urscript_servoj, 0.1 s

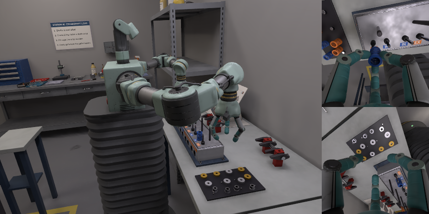R joints 102 75 -93 117 -123 118 64, 390 -395 235, 0 0 -100, -50 87 0, 59, tips 0 -38 146, 32 19 146, -32 19 146. L joints 95 46 -94 131 -122 106 -18, 374 187 188, 1 1 -100, 36 -93 0, 23, tips 0 19 146, 18 -10 146, -16 -10 145. Torso joints 453. Base. Camera 34 -1056 625, 15 93 -34, 98 -18 -6
servoj([1.7724, 1.3031, -1.6235, 2.0500, -2.1511, 2.0525, 1.1115]) # right
rq_move(149) # right
set_thumb([0.000, -0.038, 0.146]) # right
set_index([0.032, 0.019, 0.146]) # right
set_middle([-0.032, 0.019, 0.146]) # right
servoj([1.6540, 0.8091, -1.6456, 2.2911, -2.1338, 1.8491, -0.3086]) # left
rq_move(214) # left
set_thumb([0.000, 0.019, 0.146]) # left
set_index([0.018, -0.010, 0.146]) # left
set_middle([-0.016, -0.010, 0.145]) # left
set_torso([0.453])
set_base([0.000, 0.000, 0.0000])

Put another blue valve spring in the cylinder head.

servoj([1.7727, 1.3044, -1.6231, 2.0515, -2.1507, 2.0524, 1.1119]) # right
set_index([0.033, 0.019, 0.147]) # right
servoj([1.6208, 0.6206, -1.6022, 2.2592, -2.1409, 1.8729, -0.1271]) # left
rq_move(240) # left
set_thumb([0.000, 0.004, 0.139]) # left
set_index([-0.001, 0.001, 0.135]) # left
set_middle([0.001, 0.002, 0.135]) # left
set_base([0.000, 0.000, -0.0001])
